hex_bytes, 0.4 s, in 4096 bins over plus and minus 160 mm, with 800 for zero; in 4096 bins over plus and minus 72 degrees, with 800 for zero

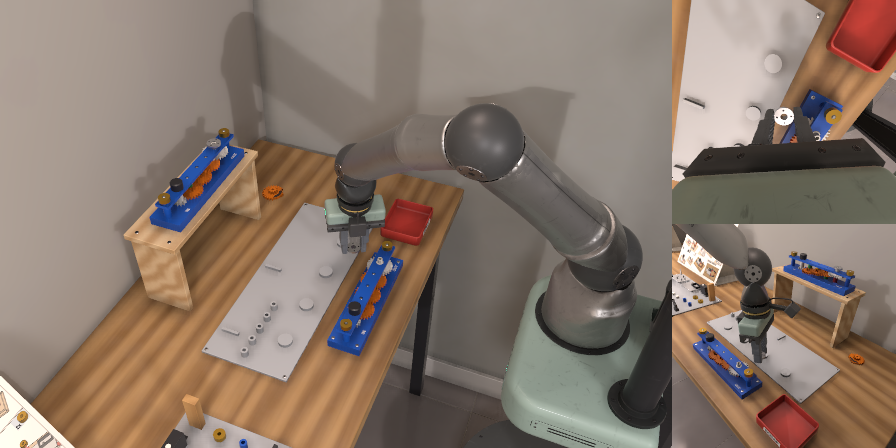R 21 964 989, -2 100 9, 99 0 13, 27. Camera 1025, -1 67 74, 100 2 0

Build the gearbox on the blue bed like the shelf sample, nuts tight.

60AA2471780B8C8809FFF
